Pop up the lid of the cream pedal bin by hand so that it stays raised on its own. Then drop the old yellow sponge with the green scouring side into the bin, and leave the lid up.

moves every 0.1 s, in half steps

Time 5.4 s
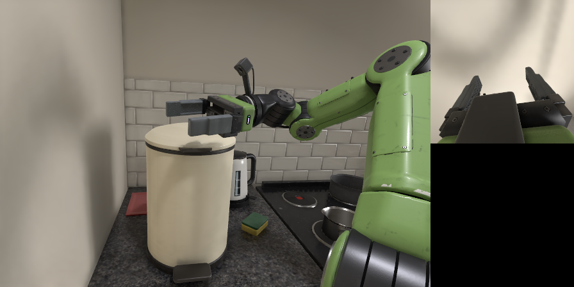C514 R484514352414507450551516415094e577492350

R501498498
R511508497498504499500
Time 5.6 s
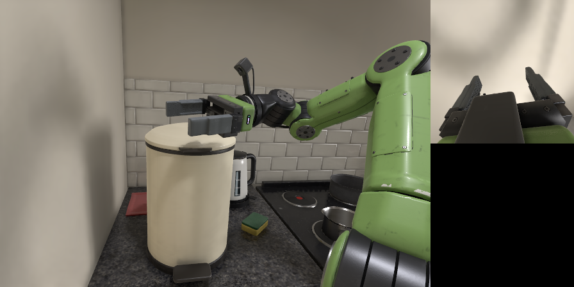C514 R485514352414507450551516415094e577492350

R527522493497508497500
R544540489495514497500
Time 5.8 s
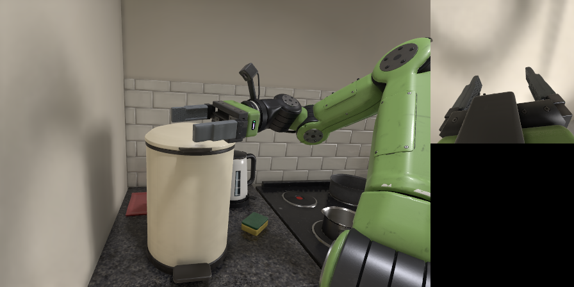C514 R488517351412507453548514413094e579491348

R557560488493518496500
R560576491491520496500
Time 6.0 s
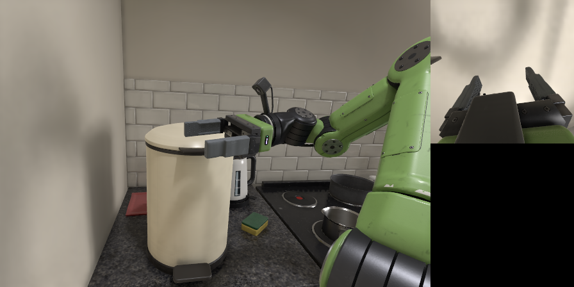C514 R494524350409507460541511409094e583490344

R554586498491520496500
R543588511489520495500
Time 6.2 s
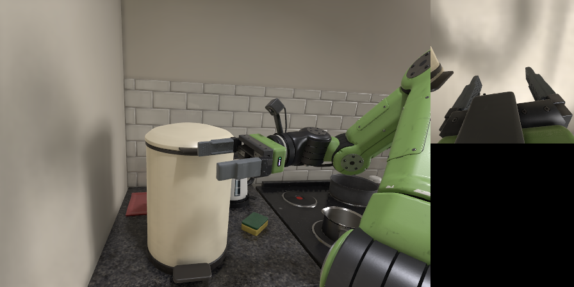C514 R499534350406506467534507406094e588492342

R530584528489520495500
R517566539491518496500
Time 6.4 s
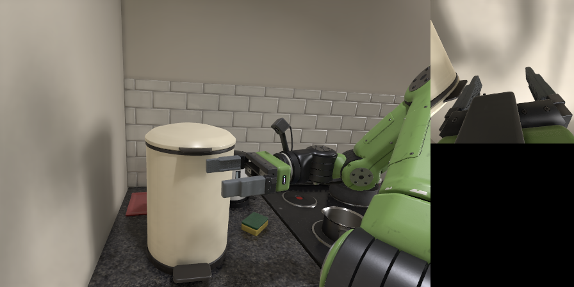C514 R502542354404506473527502404094e592497344

R504538540495512497500
R497516528497506497500
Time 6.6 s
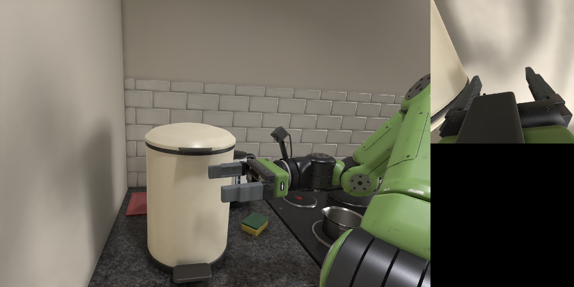C514 R502546358403506477523500403094e593500347

R496504514
hold
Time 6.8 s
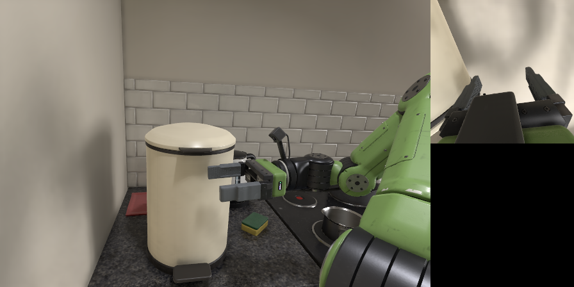C514 R502546359403507477523500403094e593501348

hold
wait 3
R501496498
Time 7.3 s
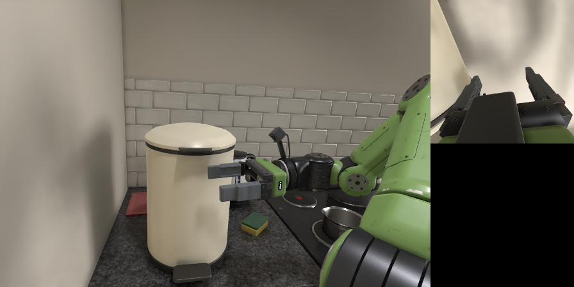C514 R502546359403507477523500403094e593501348

hold
hold
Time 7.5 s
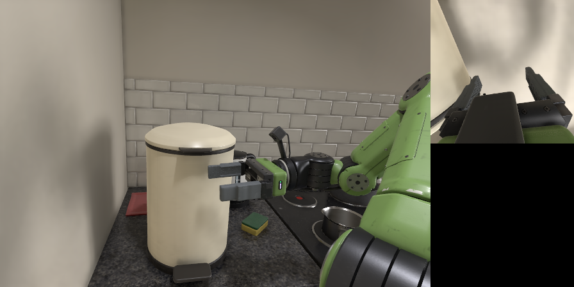C514 R502546359403507477523500403094e593501348

R496498499
R484496512500502500500
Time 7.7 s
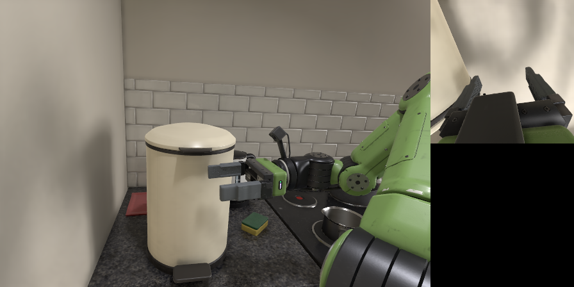C514 R502546359403507477523500403094e593501348

R471492525
R470480527502504501500
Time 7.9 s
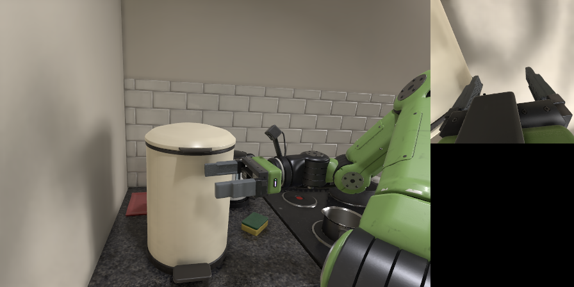C514 R499545362403507478522500402094e591501350

R476466521502504501500
R485454509502506499500e489472479
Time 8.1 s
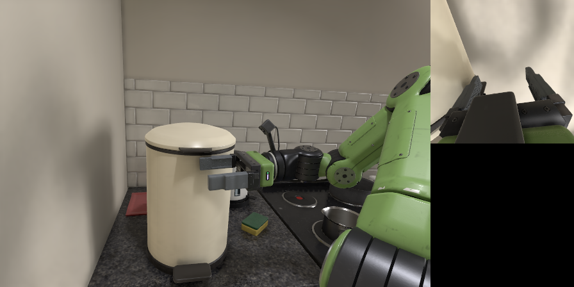C514 R496542364402507479521500402094e589499350

R491446502502508499500
R493432502502514501500
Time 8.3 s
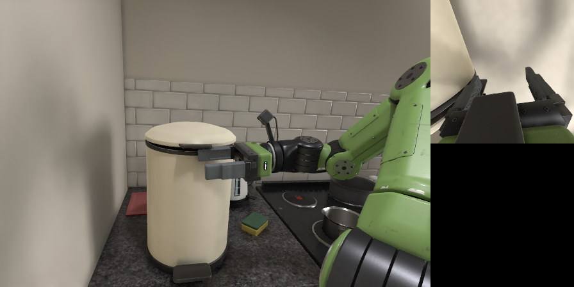C514 R495537365402508482518501402094e588496346

R490418506504518499500
R486408513504522499500
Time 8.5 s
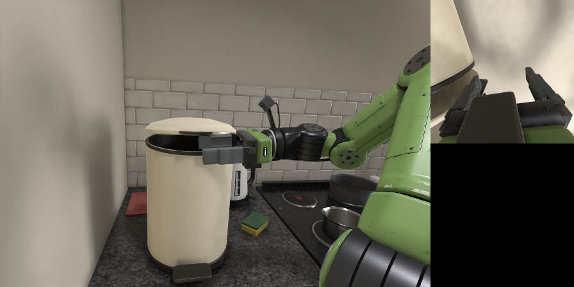C514 R494529366401509488512502401094e585489340

R484404521504524499500
R482404530504524499500
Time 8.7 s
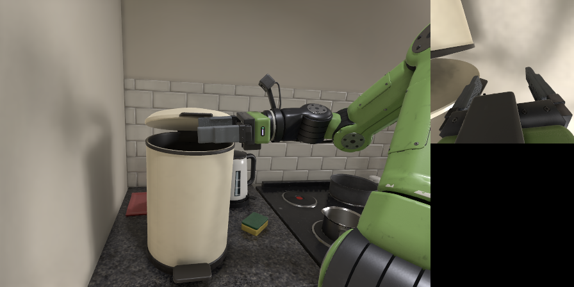C514 R493519368401510497503503400094e579482332

R481404541507524498500
R479408550507524498500
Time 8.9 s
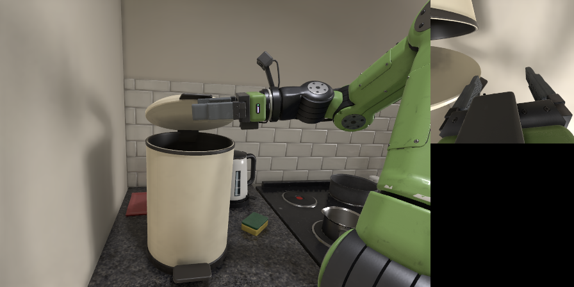C514 R491509372401511506495505400094e573477326

R479414557504526499500
R479420565504526499500
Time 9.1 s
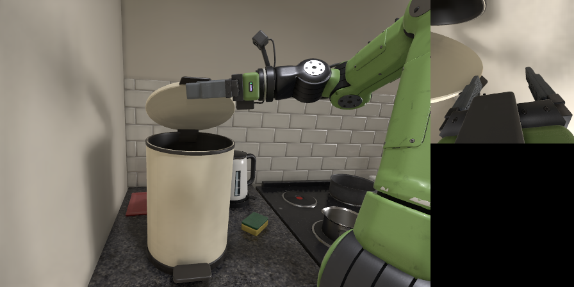C514 R488500378402512515486506401094e567474322

R477426572504524499500
R475432578505524497500
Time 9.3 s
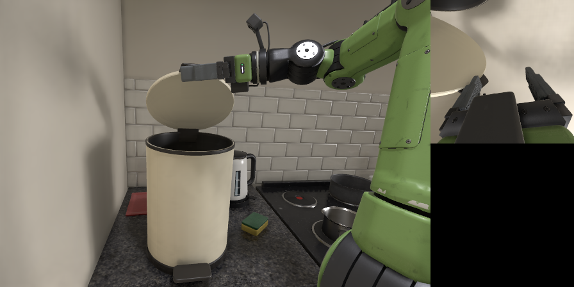C514 R486492385404513523478508403094e563473321

R476440585505526497500
R477446589505526497500
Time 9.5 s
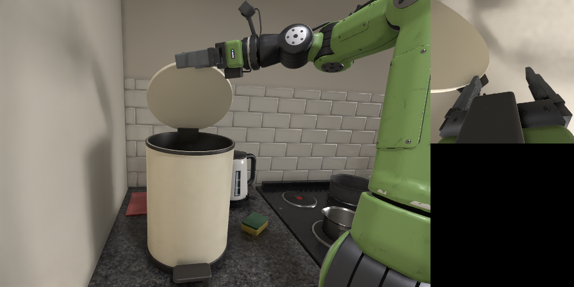C514 R483486394406514532469510405094e561473322

R478454593505524497500
R478462598505526497500
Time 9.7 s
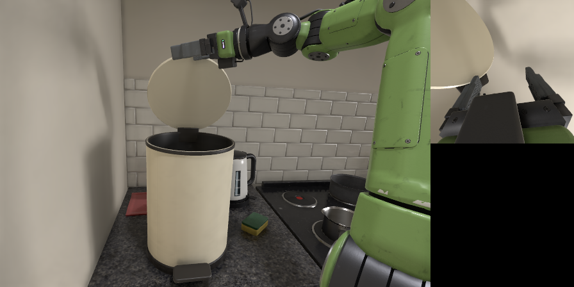C514 R480481403409515539462511408094e561474326

R477472602503526497500
R478482600503526497500
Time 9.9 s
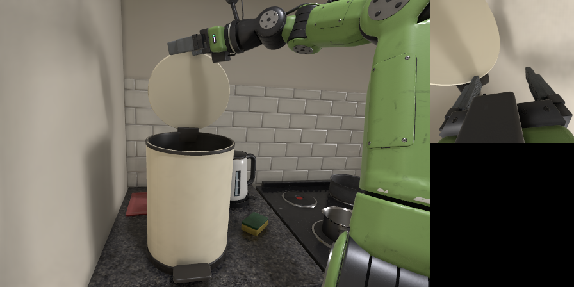C514 R477477414413516548454513412094e559476332

R479490594503524497500
R486498577501520496500
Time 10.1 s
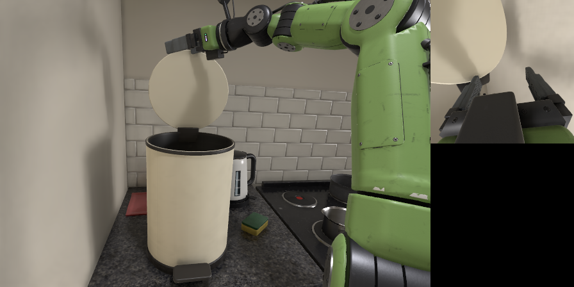C514 R474476424418516555447514416094e556478338

R492502556501514496500
R497504528
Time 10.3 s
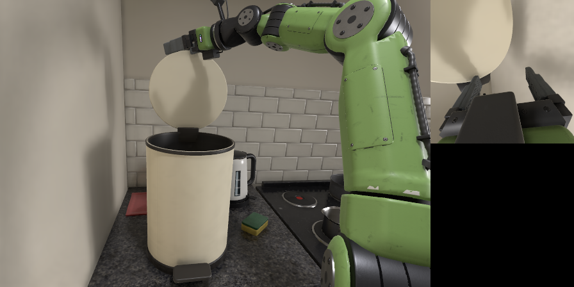C514 R473476430421517559443515419094e553480342

R502502509501504498500
hold
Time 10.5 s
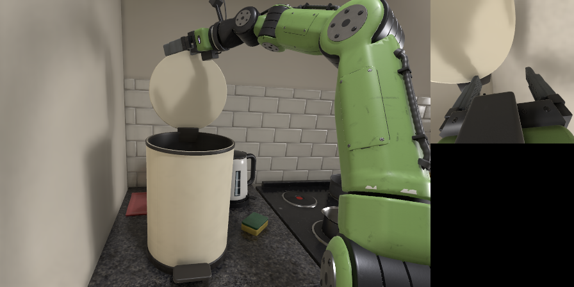C514 R473476431422517560442515420094e552480343

R501500496
R503502495
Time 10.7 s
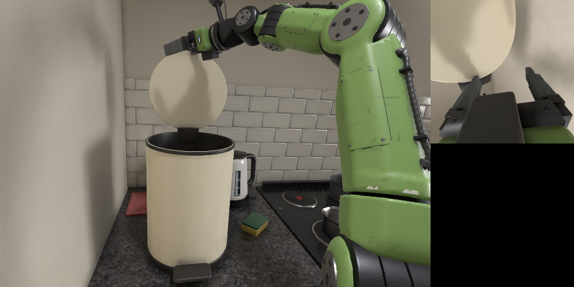C514 R473476431422517560442516420094e552480342

R517504484502496492500
R533510467504492485500
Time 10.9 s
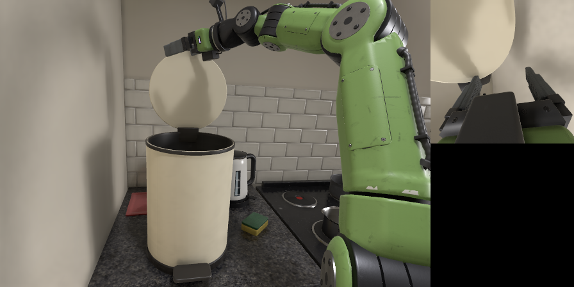C514 R474477430422519559443517420094e553479341

R551524462506488477500
R562538467508484471500
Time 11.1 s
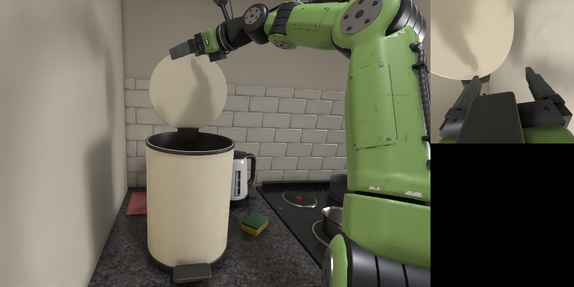C514 R479479426421523557448523418094e556478338

R568552478509480467500
R568560487509480467500
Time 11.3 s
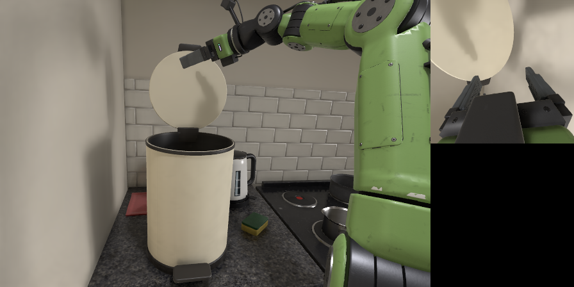C514 R486484423421531553456532416094e559478337

R568566493507480465500
R567568495507480465500
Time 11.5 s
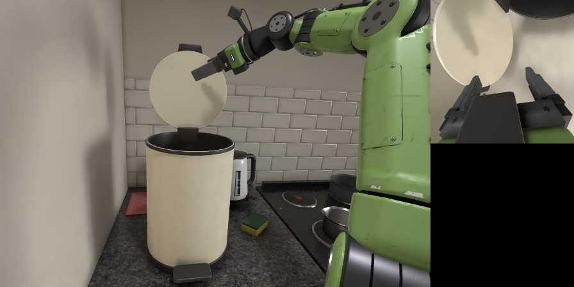C514 R493491423422539548466539414094e562478337

R567568495509480465500
R567568495509482467500
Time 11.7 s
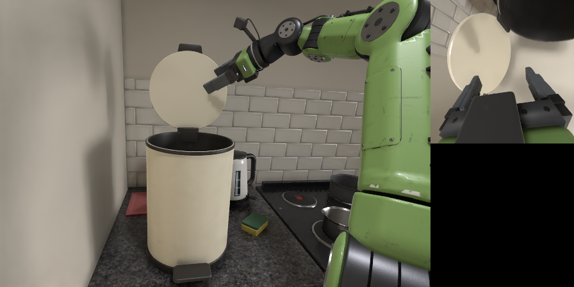C514 R500498423424547544478546414094e564480338

R565568496507482467500
R563568498507482465500
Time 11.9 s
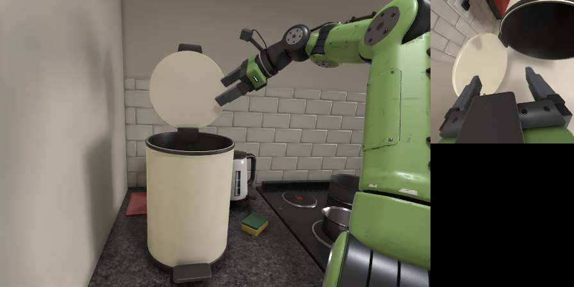C514 R506506422427554541489550414094e566480339

R563570498509482465500
R561572497509480465500
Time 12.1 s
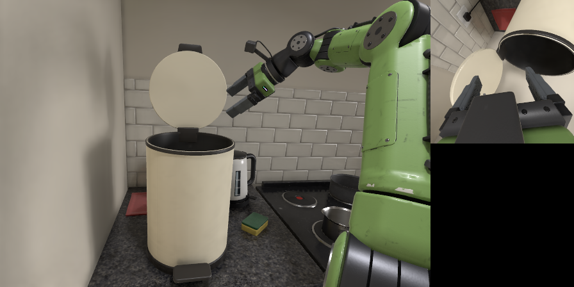C514 R513513423432562539501554416094e567481340

R561576497509482465500
R558578499509482467500
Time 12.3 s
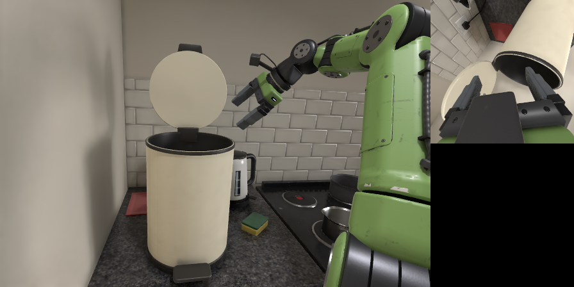C514 R519521423437569536514556418094e567481340

R558580499509482467500
R556584498509482465500
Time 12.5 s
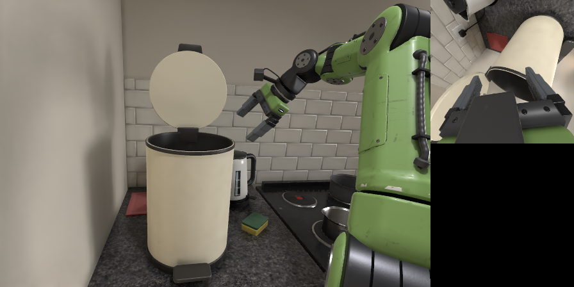C514 R525530423443575534526556421094e566482341

R554586500509482465500
R551588501509482465500
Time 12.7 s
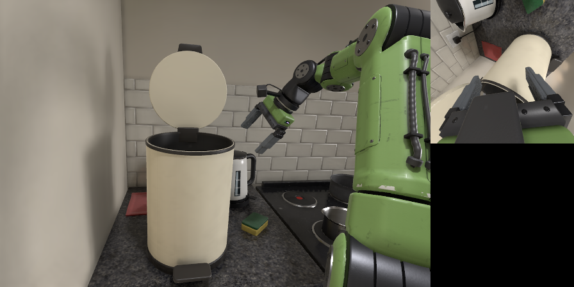C514 R531539423450580534538555425094e564481342

R547590502511484466500
R541592502511484466500
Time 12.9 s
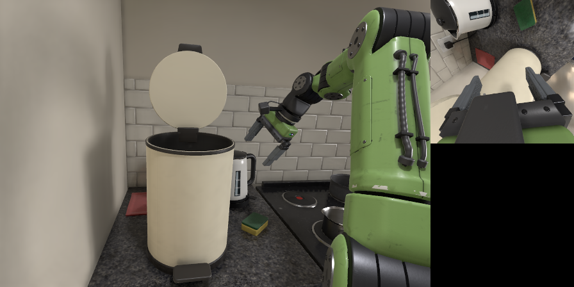C514 R536549423458584534549552430094e562482343

R534590505509484465500
R530590506509484465500
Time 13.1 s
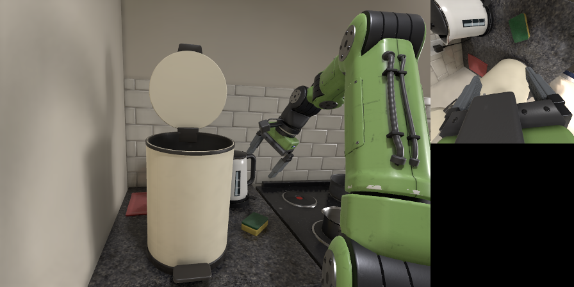C514 R540559424467588534559548435094e559482345

R520590509510484463500
R512590509510484463500
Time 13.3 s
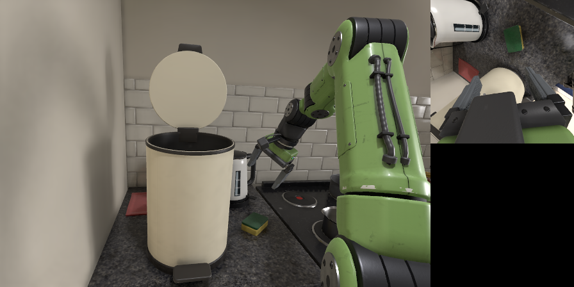C514 R542569425476590536569542441094e556484348

R505588514510486463500
R500590515509486465500
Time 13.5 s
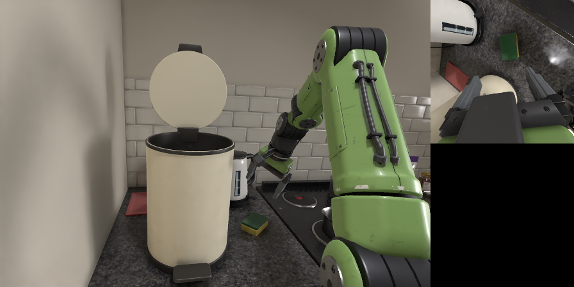C514 R543578426485592538577534446094e552486352

R498592516507486465500
R497588518509488467500
